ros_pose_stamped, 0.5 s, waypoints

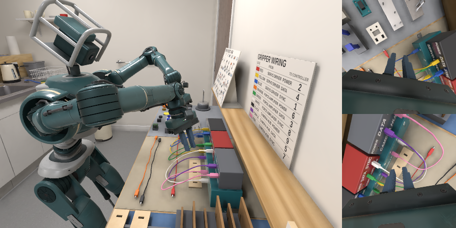R 501 -138 137, 31 -12 -94, -73 -66 -16, 18. L 479 165 139, 28 15 -95, 74 -67 11, 18. Base. Camera 492 -765 506, -9 93 -36, 100 9 -1
right_pose: {position: {x: 0.5012, y: -0.1380, z: 0.1372}, orientation: {x: -0.896, y: 0.411, z: -0.168, w: 0.012}}
right_gripper: {position: 0.0178}
left_pose: {position: {x: 0.4789, y: 0.1650, z: 0.1389}, orientation: {x: -0.899, y: -0.407, z: -0.162, w: 0.010}}
left_gripper: {position: 0.0178}
base: {forward: 0.0000, left: 0.0000, turn_left: 0.000}

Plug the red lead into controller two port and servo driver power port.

right_pose: {position: {x: 0.4608, y: -0.2483, z: 0.1230}, orientation: {x: -0.795, y: 0.581, z: -0.155, w: -0.078}}
left_pose: {position: {x: 0.4551, y: 0.1714, z: 0.1244}, orientation: {x: -0.798, y: -0.581, z: -0.143, w: 0.077}}
base: {forward: 0.0001, left: 0.0000, turn_left: 0.000}
